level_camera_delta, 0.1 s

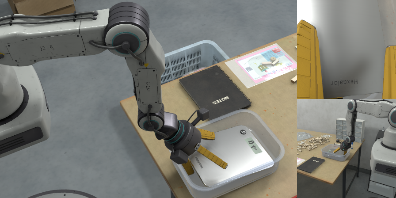R 92 1009 731, 61 79 -1, 54 -43 -73, 100. Camera 1054, -6 72 69, 100 8 0

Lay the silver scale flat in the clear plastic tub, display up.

R498502499499499506501
